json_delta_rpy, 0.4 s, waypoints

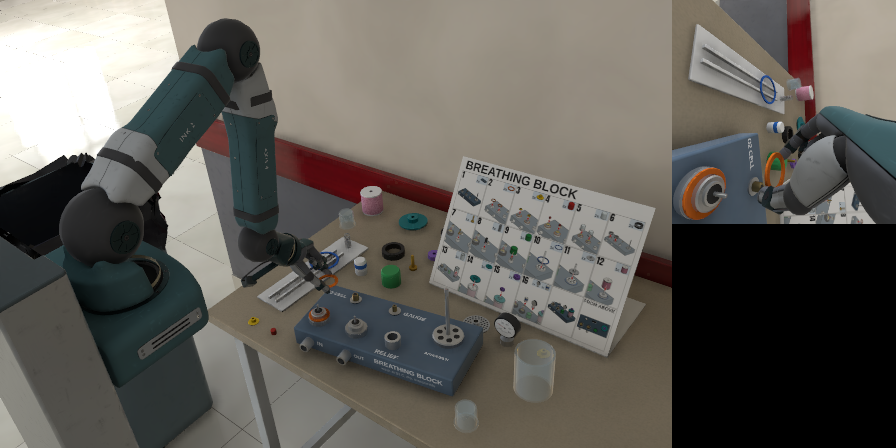R 486 18 120, 33 -41 -85, 77 63 0, 26, tips 15 17 124, 15 72 126, 6 45 63. Base. Camera -282 -839 996, 58 61 -54, 66 -74 -12

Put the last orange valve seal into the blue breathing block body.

{"arm": {"position": {"x": -27.0, "y": -83.8, "z": -1.7}, "rotation": {"roll": -0.4, "pitch": -0.1, "yaw": -11.4}, "grip": 0.12, "thumb": {"thumb_x": 1.1, "thumb_y": 8.1, "thumb_z": -0.9}, "index": {"index_x": 1.3, "index_y": -7.3, "index_z": -1.3}, "middle": {"middle_x": 0.0, "middle_y": 0.1, "middle_z": 0.0}}}
